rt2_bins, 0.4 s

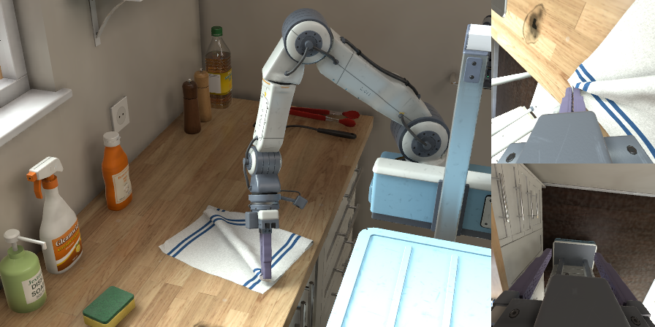R 607 54 1109, 0 0 -100, 0 -100 0, 80. L 45 453 942, -48 -18 -86, 69 52 -50, 1. Camera -1005 106 1850, 81 30 -50, 34 -94 -2

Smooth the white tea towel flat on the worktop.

0 128 128 128 128 128 128 0 124 130 122 127 130 128 196
